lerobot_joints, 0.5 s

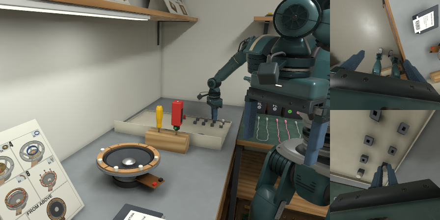R joints 79 139 -135 73 116 -47 -59, -173 -656 35, -7 3 -100, -32 -95 -1, 14. L joints 102 32 -83 96 -79 102 -115, 457 120 336, 0 0 -100, 0 -100 0, 110. Torso joints 466. Base. Camera 852 353 524, -53 -79 -30, -83 55 2
{"right_j1.pos": 79.1, "right_j2.pos": 138.6, "right_j3.pos": -135.3, "right_j4.pos": 73.5, "right_j5.pos": 115.7, "right_j6.pos": -46.9, "right_j7.pos": -59.3, "right_grip.pos": 13, "left_j1.pos": 101.7, "left_j2.pos": 32.3, "left_j3.pos": -83.4, "left_j4.pos": 95.9, "left_j5.pos": -78.6, "left_j6.pos": 101.6, "left_j7.pos": -114.7, "left_grip.pos": 100, "t1.pos": 466.3, "forward.pos": 0.0, "left.pos": 0.0, "turn_left.pos": 0.0}

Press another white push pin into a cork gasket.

{"right_j1.pos": 76.7, "right_j2.pos": 139.3, "right_j3.pos": -133.2, "right_j4.pos": 75.2, "right_j5.pos": 115.9, "right_j6.pos": -47.7, "right_j7.pos": -58.9, "right_grip.pos": 0, "left_j1.pos": 101.7, "left_j2.pos": 32.4, "left_j3.pos": -83.4, "left_j4.pos": 95.9, "left_j5.pos": -78.7, "left_j6.pos": 101.6, "left_j7.pos": -114.7, "left_grip.pos": 100, "t1.pos": 466.4, "forward.pos": 0.0, "left.pos": 0.0, "turn_left.pos": 0.0}
